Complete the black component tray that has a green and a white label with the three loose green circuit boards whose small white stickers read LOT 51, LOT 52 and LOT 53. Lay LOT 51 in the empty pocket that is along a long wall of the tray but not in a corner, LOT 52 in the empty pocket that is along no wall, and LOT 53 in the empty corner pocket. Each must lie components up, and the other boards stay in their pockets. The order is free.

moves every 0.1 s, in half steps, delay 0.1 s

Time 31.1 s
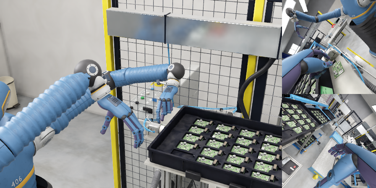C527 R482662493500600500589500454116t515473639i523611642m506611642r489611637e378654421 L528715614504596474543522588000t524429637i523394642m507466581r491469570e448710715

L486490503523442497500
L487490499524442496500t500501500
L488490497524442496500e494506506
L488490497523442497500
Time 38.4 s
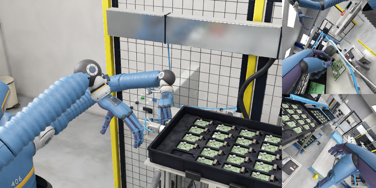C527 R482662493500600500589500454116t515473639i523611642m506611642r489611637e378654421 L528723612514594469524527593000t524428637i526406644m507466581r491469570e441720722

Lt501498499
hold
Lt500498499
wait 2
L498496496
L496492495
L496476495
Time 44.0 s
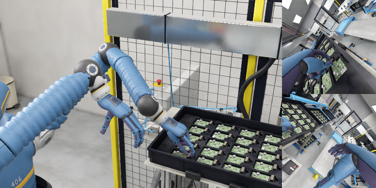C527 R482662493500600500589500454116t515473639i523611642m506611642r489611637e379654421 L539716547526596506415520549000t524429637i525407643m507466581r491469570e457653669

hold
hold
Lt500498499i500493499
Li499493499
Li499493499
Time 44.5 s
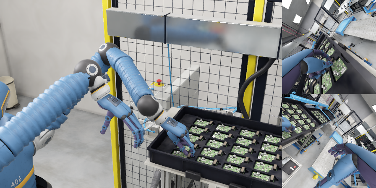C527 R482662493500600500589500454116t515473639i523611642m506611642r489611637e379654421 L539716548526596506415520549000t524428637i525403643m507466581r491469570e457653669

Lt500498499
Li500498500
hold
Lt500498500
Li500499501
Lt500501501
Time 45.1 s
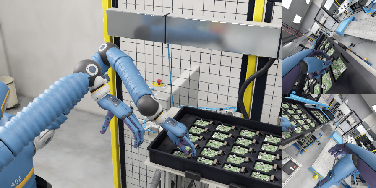C527 R482662493500600500589500454116t515473639i523611642m506611642r489611637e379654421 L539716548526596506415520549000t524426636i524399643m507466581r491469570e457653669

Lt500502501i501499500
Li502495499
Li502493499
Lt500501500i501493499
L498486499i500493499
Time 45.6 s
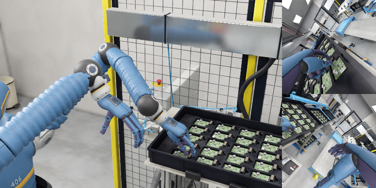C527 R482662493500600500589500454116t515473639i523611642m506611642r489611637e379654421 L539716548526596506415520548000t524427637i525399643m507466581r491469570e457653669

L498468499t500501500
L497444498t500498500i499494499
L493420500i499500500
L478406505i499501500e482484503
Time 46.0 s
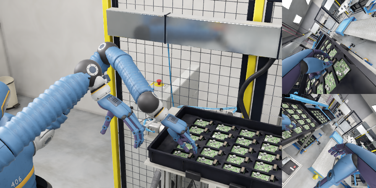C527 R483662493500600500589500454116t515473639i523611642m506611642r489611637e379654421 L539709548526596506415520549000t525426636i524392642m507466581r491469570e454650669

L454406514t500498499e473486517
L433414525
L418422530
L413432531t500499500
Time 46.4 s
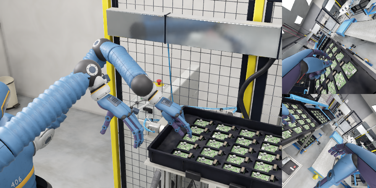C527 R482662493500600500589500454116t515473639i523611642m506611642r489611637e379654421 L531693551526596506415520548000t525425635i524393642m507466581r491469570e449648674

L416436530
L426444525502500501500t500501501
L439454519t499504502
L457466513e487502513
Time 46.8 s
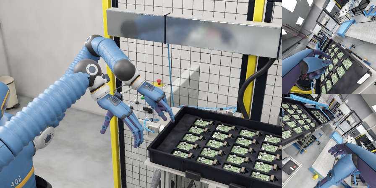C527 R482662493500600500589500454116t515473639i523611642m506611642r489611637e379654421 L513679558526596506415520549000t525425635i524393642m507466581r491469570e437645683

L472478507
L485488505
hold
hold
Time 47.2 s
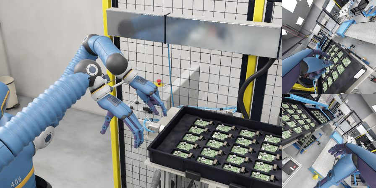C527 R482662493500600500589500454116t515473639i523611642m506611642r489611637e379654421 L509676560526596506415520549000t524428637i524393642m507466581r491469570e436646684

hold
hold
hold
L495496497
hold
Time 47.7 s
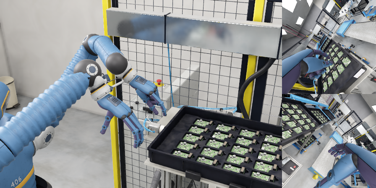C527 R482662493500600500589500454116t515473639i523611642m506611642r489611637e379654421 L509676560526596506415520549000t524428637i524393642m507466581r491469570e436646684

L495496497
hold
hold
hold
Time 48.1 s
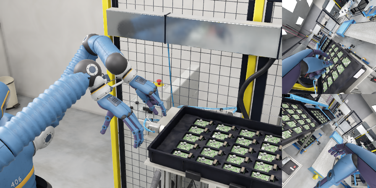C527 R482662493500600500589500454116t515473639i523611642m506611642r489611637e379654421 L508676559526596506415520549000t524428637i524393642m507466581r491469570e436645684

hold
hold
hold
hold
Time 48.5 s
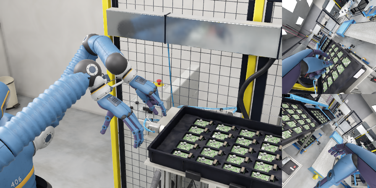C527 R482662493500600500589500454116t515473639i523611642m506611642r489611637e379654421 L508676559526596506415520549000t524428637i524393642m507466581r491469570e436645684

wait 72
Lt500499500
hold
Lt501500500
Lt500501500
Lt501500500
Lt500499500
Lt500498500
Lt499500500
Lt500499500
Lt500498500
Lt500499500
Lt500502501
hold
Lt500502501
hold
hold
hold
hold
hold
hold
hold
hold
hold
hold
hold
hold
hold
hold
Lt500499500
hold
Lt500500499
Lt500501500
Lt500498500
hold
hold
Lt500501501
hold
hold
Lt500499500
hold
Lt500500501
Lt500502501
Lt500501501
hold
hold
Lt500499500
Lt500498500
Lt500499500
Lt500501500
hold
Lt500501501
Lt500498500
Lt500498500
Lt500501501
hold
hold
hold
Lt500498499
done
